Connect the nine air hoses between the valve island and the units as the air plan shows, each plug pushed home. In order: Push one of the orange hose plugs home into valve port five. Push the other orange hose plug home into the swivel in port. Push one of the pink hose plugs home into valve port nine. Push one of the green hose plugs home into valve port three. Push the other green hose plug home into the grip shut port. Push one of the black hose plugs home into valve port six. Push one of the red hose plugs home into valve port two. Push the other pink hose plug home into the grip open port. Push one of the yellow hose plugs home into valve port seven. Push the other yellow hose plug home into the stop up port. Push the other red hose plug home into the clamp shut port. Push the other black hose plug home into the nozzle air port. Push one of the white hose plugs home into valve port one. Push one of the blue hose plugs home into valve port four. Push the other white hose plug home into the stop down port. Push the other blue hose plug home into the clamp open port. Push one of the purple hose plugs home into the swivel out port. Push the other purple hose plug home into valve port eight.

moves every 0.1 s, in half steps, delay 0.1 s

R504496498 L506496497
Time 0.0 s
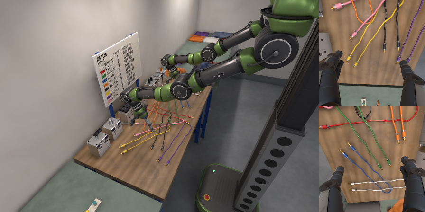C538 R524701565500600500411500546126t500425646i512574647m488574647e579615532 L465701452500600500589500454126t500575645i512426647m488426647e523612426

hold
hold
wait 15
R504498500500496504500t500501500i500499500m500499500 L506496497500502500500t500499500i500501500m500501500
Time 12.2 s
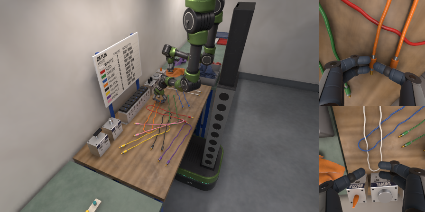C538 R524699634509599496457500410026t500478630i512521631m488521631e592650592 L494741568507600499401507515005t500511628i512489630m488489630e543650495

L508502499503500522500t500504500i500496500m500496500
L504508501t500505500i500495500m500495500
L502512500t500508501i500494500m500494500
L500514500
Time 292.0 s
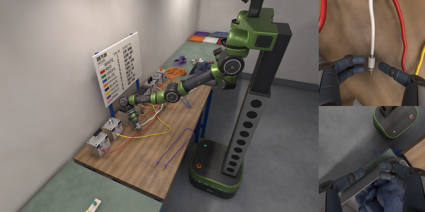C538 R649717647508599486413500450027t500478629i512521631m488521630e636698569 L451741490514599507549500413026t500522629i512479631m488479630e515660485

hold
Lt500500501
hold
Lm500499501
Lt500501501
L508504501
Lm500499502
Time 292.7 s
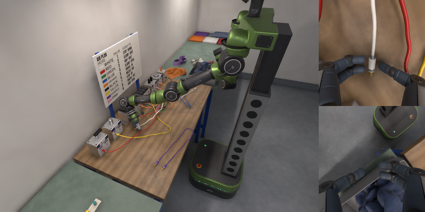C538 R650717647508599486413500450027t500478629i512521631m488521630e636698569 L450742490513599507550500413026t500522629i512479631m488479630e514658485

hold
hold
L508504501
Lt500501502
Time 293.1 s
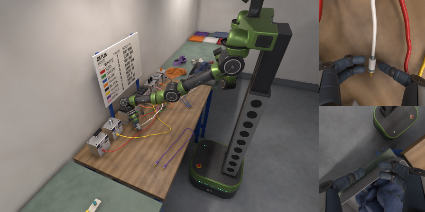C538 R649717647508599486413500450027t500478629i512521631m488521630e636698569 L450742490513599507550500413026t500522629i512479631m488479630e515659485

hold
Lt500498501i500503500m500502501
Lt500495500i500505500m500505500
hold
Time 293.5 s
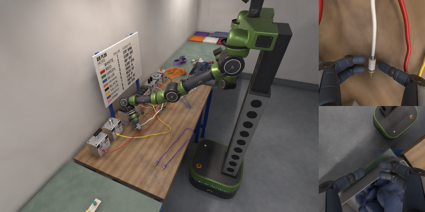C538 R650717647508599486413500450027t500478629i512521631m488521630e636698569 L451742490513599507550500413024t500521630i512480631m488480631e515660485

L506504499t500495500i500505500m500505500
Lt500495500i500505500m500505500
Li500505500
Lt500496501i500505500m500504501
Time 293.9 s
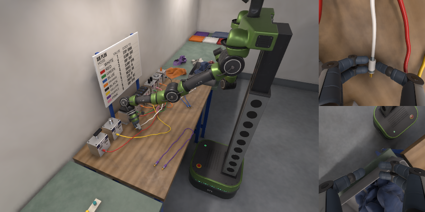C538 R650717647508599486413500450027t500478629i512521631m488521630e636698569 L451743490513599507550500413012t500515629i512486631m488486630e515660485

Lt500499499i500501499m500501500
L504502500t500493495i500505496m500505497
L502490500501502496500t500488491i500509494m500509494
L500472500501504490500t500487491i500510494m500510495
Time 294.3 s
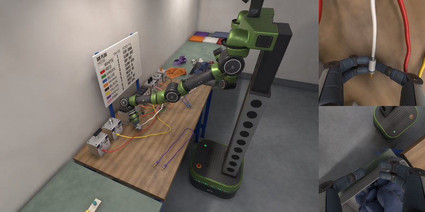C538 R650717647508599486413500450027t500478629i512521631m488521630e636698569 L451743490513599507550500413010t500514628i512487630m488488630e515660485

L494436499506516481500i500510495
L488408499509530477500t500488493
L484398502517544478500
L483406508522552481500
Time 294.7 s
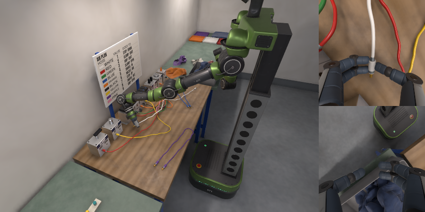C538 R649717647508599486413500450027t500478629i512521631m488521630e636698569 L450733490523597508541498409008t500513627i512488630m488488629e511654486

L488432516525554493500
L495456523527554503500
L499478528530556514500
L500490530535560524500
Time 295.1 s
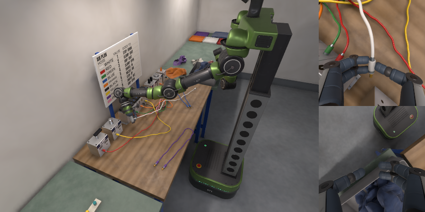C538 R649717647508599486413500450027t500478629i512521631m488521630e636698569 L447723493530594514513510401008t500513627i512487630m488488629e511654486

L498502532538562532500
L496512535537564536500
L496528535532558532500t500489494m500510495
L498544532526550529500
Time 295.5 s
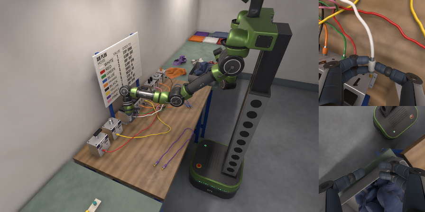C538 R650717647508599486413500450027t500478629i512521631m488521630e636698569 L446723499521595524476528407008t500513627i512487630m488488629e522668485

L499548528519534520500
L498542520
L499526512507508505500
hold
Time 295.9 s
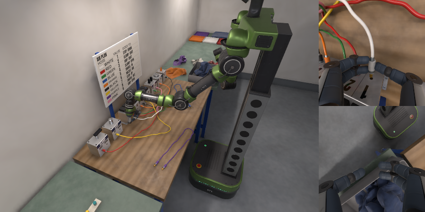C538 R649717647508599486413500450027t500478629i512521631m488521630e636698569 L446731503516594529456534417008t500513627i512487630m488488629e529675483

L502504502t500492496i500508496m500508496
Lt500493497i500507496m500507496
hold
hold
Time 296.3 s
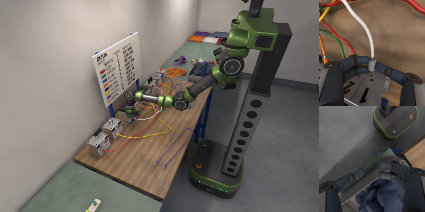C538 R649717647508599486413500450027t500478629i512521631m488521630e636698569 L445732504516594530456534417009t500513628i512487630m488488629e529675483

hold
hold
hold
hold
L491504505503498506500
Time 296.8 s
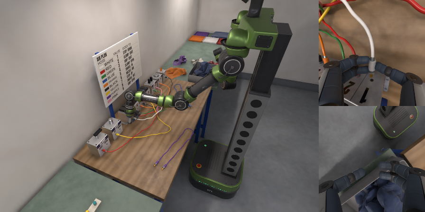C538 R649717647508599486413500450027t500478629i512521631m488521630e636698569 L445732504516594530456534417009t500513628i512487630m488488629e529675483

L481510510503496510500
L477512513503496510500
L479508511
L487504506
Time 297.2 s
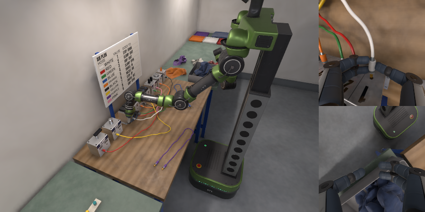C538 R649717647508599486413500450027t500478629i512521631m488521630e636698569 L443733505512594532456534417009t500513628i512487630m488488629e528674484

L490502503
hold
L496500502
Lt500492496i500508496
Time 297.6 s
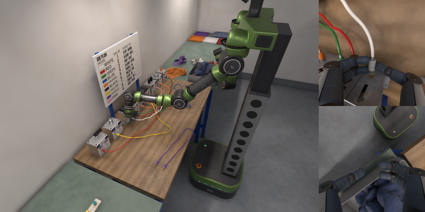C538 R649717647508599486413500450027t500478629i512521631m488521630e636698569 L441734506511594532456534417009t500513628i512487630m488488629e527673484

L498500502t500491495
L496500502
L496500502t500489494i500509495m500508496
Lt500488493i500511494m500509496
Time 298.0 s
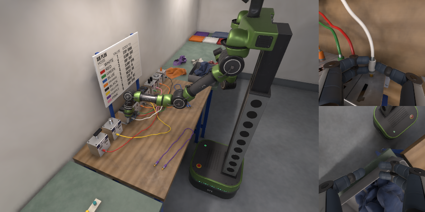C538 R650717647508599486413500450027t500478629i512521631m488521630e636698569 L440734507511594532456534417009t500513628i512487630m488488629e526673485

hold
hold
L492498503
L488498503
hold
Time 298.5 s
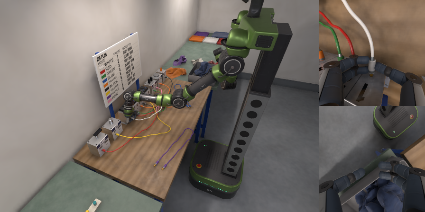C538 R650717647508599486413500450027t500478629i512521631m488521630e636698569 L440734507511594532456534417008t500513628i512487630m488488629e526672485

L494498503
hold
hold
L498498500t500491495i500508496m500507497
L502498500t500497499i500503499m500503499
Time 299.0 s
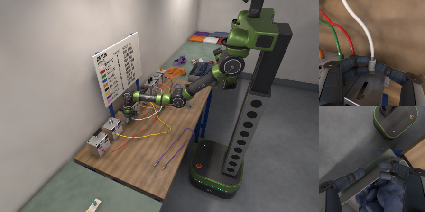C538 R650717647508599486413500450027t500478629i512521631m488521630e636698569 L439734507511594532456534417008t500513628i512487630m488488629e525671485

L509496495499502494500t500501500i500499500m500499500
L515494492497504490500t500502500i500498500m500498500
Lt500502500m500498500
L511496493497504494500
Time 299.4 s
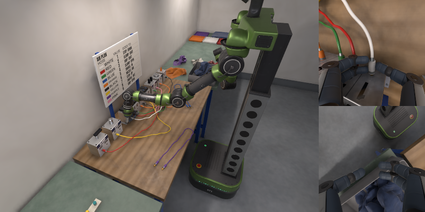C538 R649717647508599486413500450027t500478629i512521631m488521630e636698569 L440734507514594531456534417012t500515628i512485630m488486629e525671485

Li500499500
hold
hold
hold
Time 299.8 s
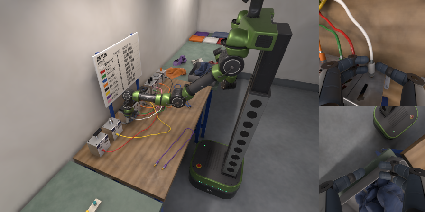C538 R650717647508599486413500450027t500478629i512521631m488521630e636698569 L441734506516594530455534417014t500516628i512485630m488485629e524671485

Lt500496501i500505500m500504501
hold
Lt500496501m500499501
Lt500501500i500505500
Li500505500
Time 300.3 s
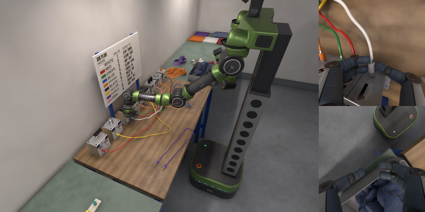C538 R649717647508599486413500450027t500478629i512521631m488521630e636698569 L441733506516594530455534417009t500513630i512488631m488486631e524670485

Li500505500
Li500506500
L502500500i500506499
L496500502i500507499
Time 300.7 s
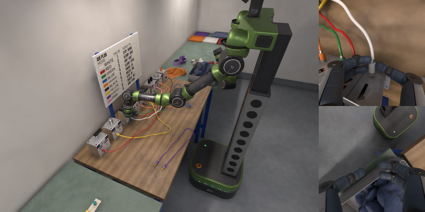C538 R650717647508599486413500450027t500478629i512521631m488521630e636698569 L441733506516594530455534417010t500515630i512492632m488485631e524670485

L489498505i500507499
L481496508t500494497i500505497m500504498
L473496509t500488493i500509493m500508496
L471494512t500484489i500513490m500512494
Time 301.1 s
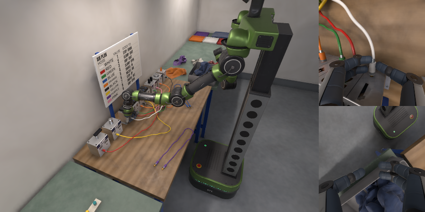C538 R650717647508599486413500450027t500478629i512521631m488521630e636698569 L441733506517594530456534417008t500515629i512492633m488486630e523669485

Lt500486491i500514491
L489496505
L498494500
L504496498
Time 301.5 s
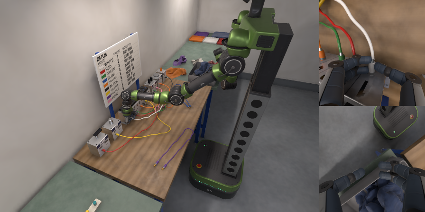C538 R650717647508599486413500450027t500478629i512521631m488521630e636698569 L439733507517594530456534417005t500512628i512492631m488488629e521667486

L504496498
hold
hold
hold
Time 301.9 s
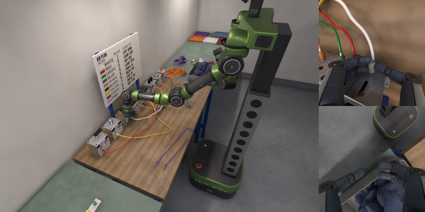C538 R649717647508599486413500450027t500478629i512521631m488521630e636698569 L440733507516594530455534417005t500512628i512492631m488489629e523669486

hold
Lm500508496
Lt500493495i500507495m500504498
Lt500502499i500495498m500496500
Lt500509502i500490499m500491502
Lt500510502i500489499m500490501
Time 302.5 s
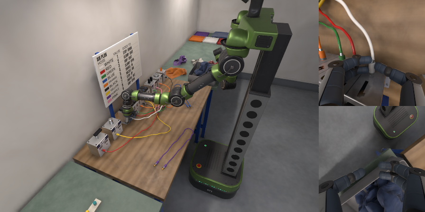C538 R649717647508599486413500450027t500478629i512521631m488521630e636698569 L440733507516594530455534417007t500513628i512491631m488488629e523669486

Lt500509502i500489500
Lt500504501i500494501m500497501
Lt500501500m500499500
L502496498t500499500
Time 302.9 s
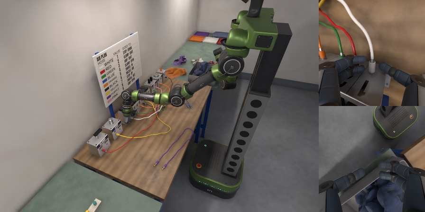C538 R649717647508599486413500450027t500478629i512521631m488521630e636698569 L440733507516594530455534417027t500523630i512479630m488479630e523669486

L501486494
L503472490498496502500
L515454490498488502500
L532444494497476504500
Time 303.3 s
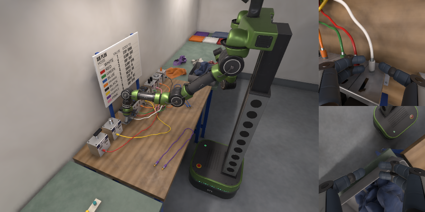C538 R649717647508599486413500450027t500478629i512521631m488521630e636698569 L439731506515594530456534417027t500522630i512479631m488479630e523669485

L564450512498464502500
L594466531500452504500
L619482550505442507500
L631492563510434515500
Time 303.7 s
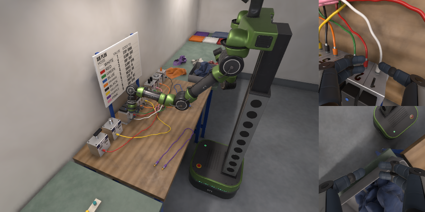C538 R649717647508599486413500450027t500478629i512521631m488521630e636698569 L449724508507595532473532409026t500522630i512479631m488479630e531676485

L631496567519428524500
L629500569530424531500
L633502568540418529500
L641502569549414522500
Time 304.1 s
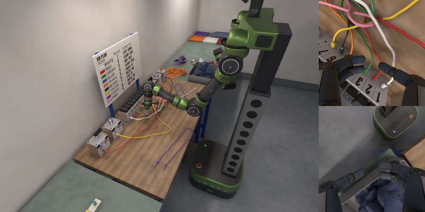C538 R650717647508599486413500450027t500478629i512521631m488521630e636698569 L469723519480590539504540409026t500522629i512479631m488479630e553690484

L649502568554410510500
L655502566556410497500
L655502566554410481500
L651500564553412469500
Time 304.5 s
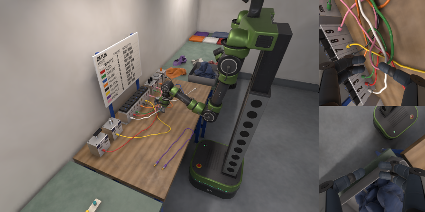C538 R650717647508599486413500450027t500478629i512521631m488521630e636698569 L491723531453576545540564435026t500522629i512479631m488479630e578697477

L645498565547414458500
L639496564542416448500
L636498560531418438500
L636498558522420431500
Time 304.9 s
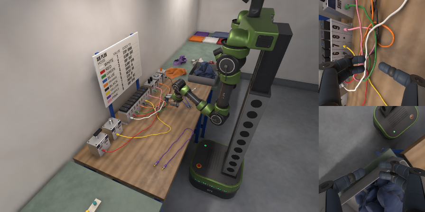C538 R650717647508599486413500450027t500478629i512521631m488521630e636698569 L514722541448575540575563480026t500522629i512479631m488479630e591698470

L634498558511424426500
L631498563501432425500
L624500561491444431500
L612508559484458437500
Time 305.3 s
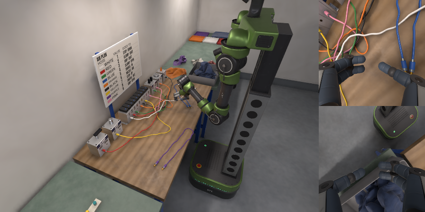C538 R650717647508599486413500450027t500478629i512521631m488521630e636698569 L535722550466590526593530519026t500522629i512479631m488479630e590698470

L588526546478472448500
L562542531475482461500
L534548516479490474500
L517542506
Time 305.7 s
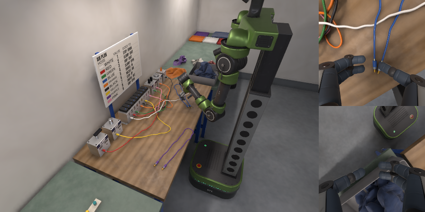C538 R650717647508599486413500450027t500478629i512521631m488521630e636698569 L549727557488599510594508533026t500522629i512479631m488479630e585698477

L506526501
hold
hold
hold
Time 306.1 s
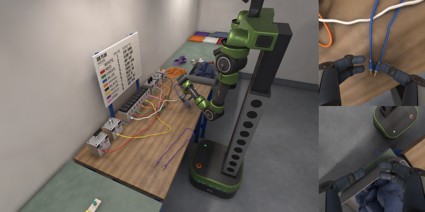C538 R650717647508599486413500450027t500478629i512521631m488521630e636698569 L550731558492599506594505534026t500522629i512479631m488479630e584698479

hold
L506516479495490493500t500495500i500505500m500505500
L510532465490482485500
L511546458490478483500t500495500i500505500m500505500
L510546465492482487500t500495500i500506500m500505500
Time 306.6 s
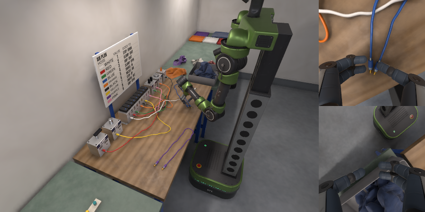C538 R650717647508599485413500450027t500478629i512521631m488521630e636698569 L551734555496600503592502539019t500518629i512483631m488482630e585698477

L507542479495490493500t500495500i500505500m500505500
L504534487t500495500i500505500m500505500
Lt500499500i500501500m500501500
L501510496t500497498i500503498m500502499
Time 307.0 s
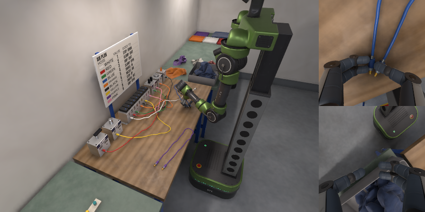C538 R650717647508599486413500450027t500478629i512521631m488521630e636698569 L552741551501600500590499544008t500512629i512488631m488488630e586698475

L502504498t500497498i500503498m500502499
hold
hold
Li500503499m500503499
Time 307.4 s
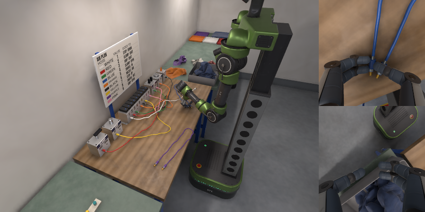C538 R650717647508599486413500450027t500478629i512521631m488521630e636698569 L552742551501600500590499545006t500511628i512488630m488488630e586698474

hold
Li500504499
L502502498t500497499
Li500504498m500504498
L500504498
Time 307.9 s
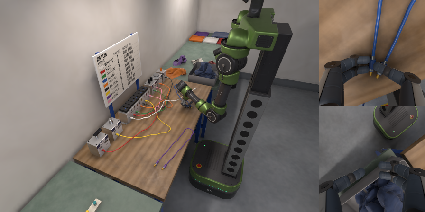C538 R650717647508599486413500450027t500478629i512521631m488521630e636698569 L552742551501600500590499545006t500511628i512488631m488488630e586698474

L491504493
L480504488t500498500m500503499
L472504483t500499501i500503499m500502499
L468504482t500499501
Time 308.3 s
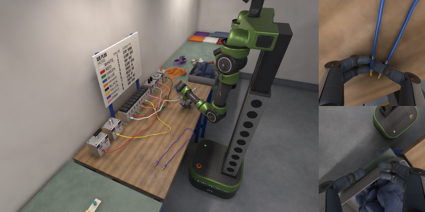C538 R650717647508599486413500450027t500478629i512521631m488521630e636698569 L551742551501600500590499544005t500511628i512489630m488489630e586698475

L474504485
hold
hold
hold
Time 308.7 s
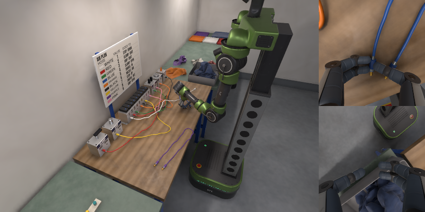C538 R650717647508599486413500450027t500478629i512521631m488521630e636698569 L547741549501600500590499544005t500511628i512489630m488489630e585698475

hold
L498504496t500499500i500501499
L498502496t500499500i500500501m500499500
L499498494502500498500t500502500i500498500m500498500
L499496492503500494500t500503500i500497500m500497500
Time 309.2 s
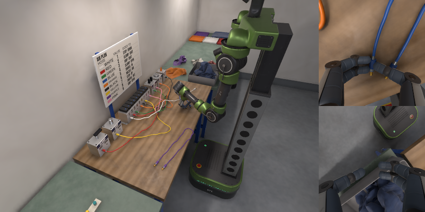C538 R650717647508599486413500450027t500478629i512521631m488521630e636698569 L547741549501600500590499544005t500511628i512489631m488488630e585698475

L501500494t500505500i500495499m500496500
L501508496t500508501i500493500m500494500
L502512498t500507501i500494500
L502514498
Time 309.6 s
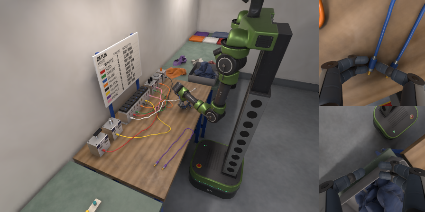C538 R649717647508599486413500450027t500478629i512521631m488521630e636698569 L547742548504600501590496544017t500517628i512484630m488484630e585698475

Lt500502501m500498501
L500506498
Li500499501
hold
Li500498501m500498501
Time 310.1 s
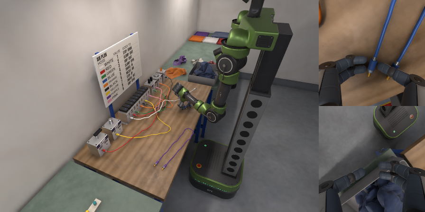C538 R650717647508599486413500450027t500478629i512521631m488521630e636698569 L547743548504600502590496544021t500520629i512481630m488482630e585698475

Lt500501502
L502502498i500498502
L501500496t500502502m500498502
L501500496
L501502494i500498501m500498501
L503506496i500498501
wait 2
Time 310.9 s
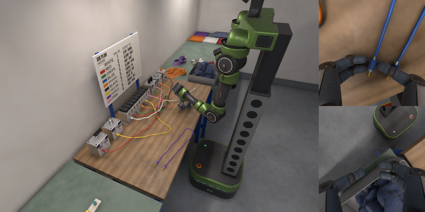C538 R650717647508599486413500450027t500478629i512521631m488521630e636698569 L547743548504600502590496544023t500520630i512480631m488480631e586698475

hold
Lt500496500i500505500m500505500
Lt500495500
Li500505500m500505500
Lt500495500i500505500m500505500
Lt500496500i500505500m500505500
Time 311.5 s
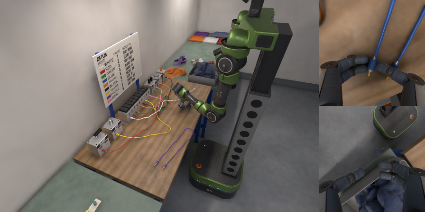C538 R650717647508599486413500450027t500478629i512521631m488521630e636698569 L547743548504600502590496544015t500516629i512484630m488484630e586698475

Lt500501500i500505500m500499500
Li500502500m500499500
Lt500495497i500503498m500504498
L501494496t500489494i500506496m500508496
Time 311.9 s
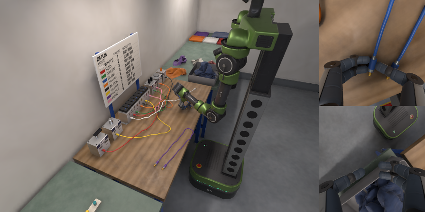C538 R650717647508599486413500450027t500478629i512521631m488521630e636698569 L547743548504600502590496544012t500515629i512488630m488485630e586698475

L503472496502498502500t500485491i500509495m500512495
L500430500511498507500t500487492
L497384504522498517500t500488493
L486364504532504530500i500510495
